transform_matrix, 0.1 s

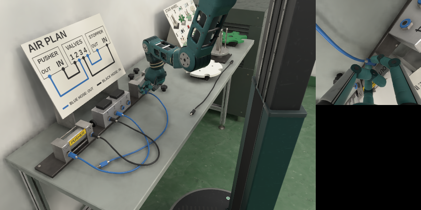R 354 -305 869, 41 -19 -89, 81 -37 45, 22, tips 0 29 106, 13 8 150, -11 7 149. Base. Camera 210 793 1534, 7 -83 -56, -100 -6 -3
matrix: 0.414 0.813 0.411 0.354 0.910 -0.367 -0.190 -0.305 -0.004 0.453 -0.892 0.869; gripper: 0.022; thumb: 0.000 0.029 0.106; index: 0.013 0.008 0.150; middle: -0.011 0.007 0.149
base: 0.000 0.000 0.000

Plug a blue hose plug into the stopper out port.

matrix: 0.414 0.813 0.409 0.352 0.910 -0.369 -0.188 -0.304 -0.002 0.450 -0.893 0.868; gripper: 0.029; index: 0.021 0.013 0.148; middle: -0.019 0.012 0.147
